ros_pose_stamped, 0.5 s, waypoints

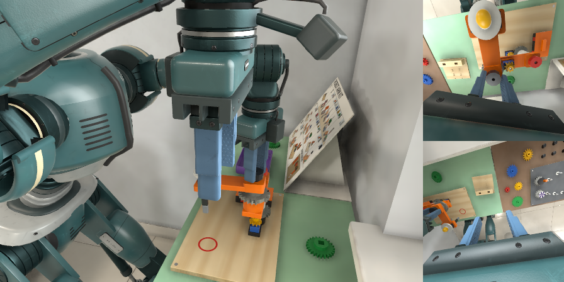R 420 -268 1095, 0 0 -100, -1 -100 0, 54. L 434 -7 946, 0 0 -100, 38 93 0, 31. Base. Camera 483 -530 1253, -23 88 -42, 97 25 0
right_pose: {position: {x: 0.4205, y: -0.2679, z: 1.0952}, orientation: {x: -1.000, y: 0.004, z: 0.001, w: 0.001}}
right_gripper: {position: 0.0544}
left_pose: {position: {x: 0.4337, y: -0.0075, z: 0.9456}, orientation: {x: 0.192, y: 0.981, z: -0.002, w: 0.001}}
left_gripper: {position: 0.0311}
base: {forward: 0.0000, left: 0.0000, turn_left: 0.000}

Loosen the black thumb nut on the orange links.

right_pose: {position: {x: 0.4205, y: -0.2680, z: 1.0951}, orientation: {x: -1.000, y: 0.005, z: 0.001, w: 0.001}}
left_pose: {position: {x: 0.4339, y: -0.0085, z: 0.9456}, orientation: {x: -0.042, y: 0.999, z: -0.001, w: 0.001}}
left_gripper: {position: 0.0216}
base: {forward: -0.0002, left: 0.0000, turn_left: 0.000}
